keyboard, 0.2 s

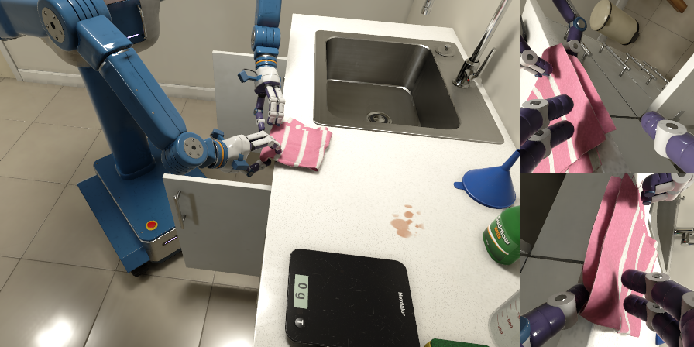R 46 603 589, 75 47 47, 39 -89 25, 24, tips 0 -21 145, 12 19 147, -12 21 147. L 44 611 715, 5 57 -82, -40 76 51, 54, tips 0 36 145, 12 -35 146, -12 -35 147. Camera 1526, 3 75 66, 100 -4 0

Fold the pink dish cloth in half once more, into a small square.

R> s1 x9 thumb 0 3 0 index 0 -3 0 middle 0 -3 0 L> x1
